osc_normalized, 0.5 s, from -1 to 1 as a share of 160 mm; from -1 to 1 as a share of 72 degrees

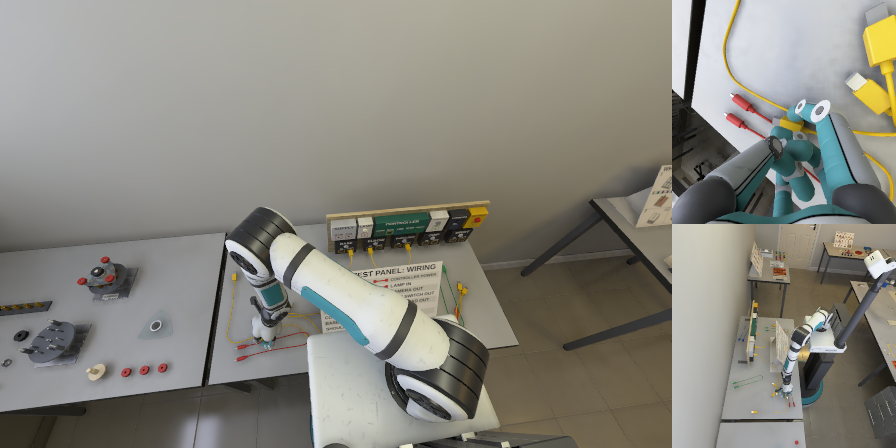R 299 412 820, -10 39 -91, -40 -86 -33, 27, tips 0 32 88, 21 -8 146, -2 -9 125, -15 18 146, 17 5 104. Base. Camera 15 180 1848, 59 -9 -80, -14 -99 0

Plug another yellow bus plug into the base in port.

[0.016, -0.009, 0.093, 0.004, -0.010, -0.024, 0.61, 0.000, 0.000, 0.000, 0.000, 0.000, 0.000, 0.000, 0.000, 0.000, 0.008, -0.005, 0.006, 0.000, 0.000, 0.000, 0.000, 0.000, 0.000]
